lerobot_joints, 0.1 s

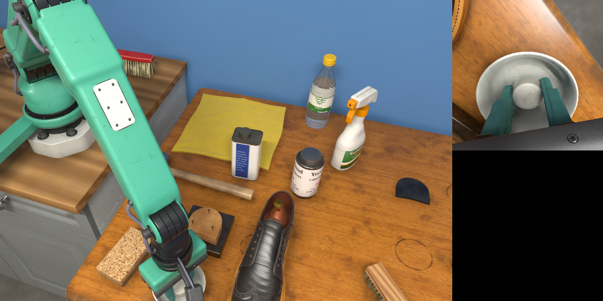R joints 32 48 97 36 -3, 419 -260 819, 0 0 -100, -48 -88 0, 33. Camera 604 -533 1498, -23 67 -70, 95 32 0
{"j1.pos": 31.8, "j2.pos": 47.6, "j3.pos": 96.6, "j4.pos": 35.9, "j5.pos": -2.9, "grip.pos": 30}

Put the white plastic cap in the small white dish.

{"j1.pos": 31.8, "j2.pos": 47.6, "j3.pos": 96.6, "j4.pos": 35.9, "j5.pos": -2.9, "grip.pos": 43}
